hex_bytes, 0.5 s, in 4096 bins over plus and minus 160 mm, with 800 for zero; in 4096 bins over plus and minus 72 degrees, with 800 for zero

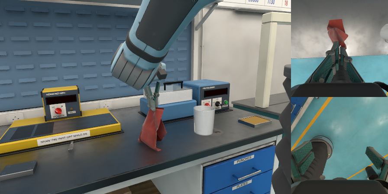R 833 70 411, 0 100 0, 93 0 -37, 120. L 22 168 651, 1 99 15, 92 -7 39, 2. Camera 339, -1 21 98, 100 4 0

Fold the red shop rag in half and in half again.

8008008008008008000007CB68290E7B37B57FEFFF
